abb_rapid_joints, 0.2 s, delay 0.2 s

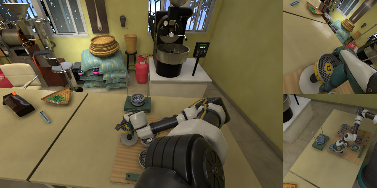R joints -43 67 119 2 -53 90, 324 -460 105, 6 -4 -100, 82 -57 7, 96, tips 15 -12 122, 21 114 119, 4 110 125, -13 105 121, -28 104 102. Torso joints 453. Base. Head -62 38. Camera 30 -82 748, 37 -69 -62, -88 -47 0
MoveAbsJ [-42.7,66.6,118.7,1.8,-53.3,90.4], vmax, fine, tool0;
g_MoveTo 96.0;
Set_thumb [15.2,-11.8,122.4];
Set_index [21.4,114.1,119.3];
Set_middle [3.8,109.9,124.6];
Set_ring [-12.9,104.7,121.5];
Set_little [-28.2,103.9,102.5];
Set_torso [453.4];
Set_base [0.0,0.0,0.0];
Set_head [-61.8,38.5];

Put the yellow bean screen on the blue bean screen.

MoveAbsJ [-25.7,63.0,106.3,13.9,-61.9,84.6], vmax, fine, tool0;
g_MoveTo 93.9;
Set_thumb [14.3,-1.0,124.7];
Set_index [21.3,106.4,122.3];
Set_middle [3.9,99.5,126.3];
Set_ring [-12.7,102.9,121.8];
Set_little [-28.1,104.4,102.1];
Set_head [-61.7,38.4];
